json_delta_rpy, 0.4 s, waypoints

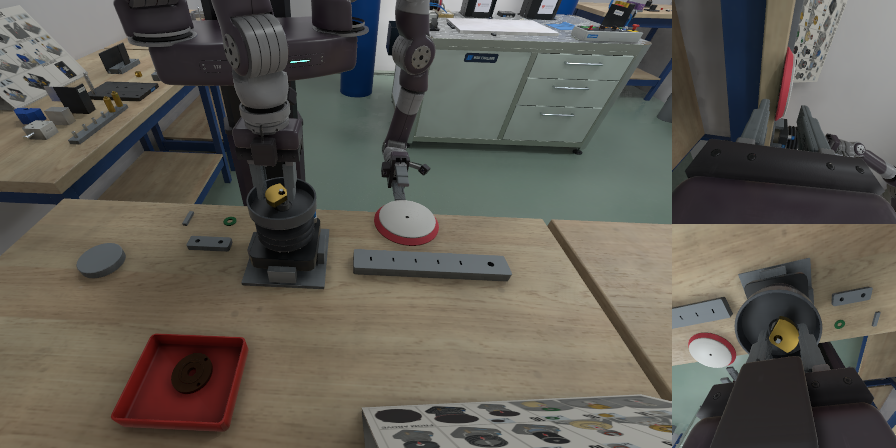R 407 -34 172, 0 0 -100, -35 -94 0, 40. L 275 300 9, 94 -34 0, 0 0 100, 40. Base. Camera 851 -71 499, -69 23 -68, 30 95 2

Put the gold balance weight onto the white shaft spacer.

{"right": {"position": {"x": 1.1, "y": -0.6, "z": -5.0}, "grip": 0.32}, "left": {"position": {"x": 0.0, "y": 0.2, "z": 0.0}}, "base": {"forward": 0.2, "left": 0.0, "turn_left": 0.0}}
